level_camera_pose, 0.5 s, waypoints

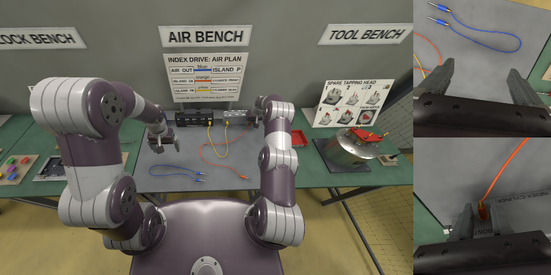R 285 727 642, -1 97 25, -100 0 -3, 31. L -185 583 356, 0 100 0, -100 0 -3, 94. Base. Camera 784, 0 81 58, 100 0 0
R571682411499597525400500497031 L454646339500600500400500497094 B500500500

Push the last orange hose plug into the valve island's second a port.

R573672401499597524400500497031 L472653336503600507407500537075
